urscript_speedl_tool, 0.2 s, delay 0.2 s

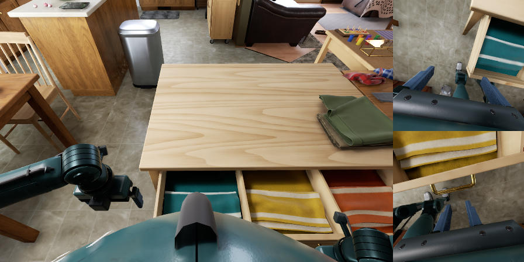R 350 640 77, 0 100 1, 100 0 1, 33. L -214 512 197, 0 100 3, 100 0 1, 110. Base. Head 0 48. Camera 1421, 0 74 67, 100 0 0

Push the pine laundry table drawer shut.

speedl(in_tool([-0.004, 0.000, 0.118, 0.00, 0.00, 0.00]), a=5) # right
rq_move(179) # right
speedl(in_tool([-0.013, -0.020, -0.004, 0.00, 0.00, 0.00]), a=5) # left
rq_move(0) # left
set_base([0.000, 0.000, 0.00])
set_head([0.00, 0.00])
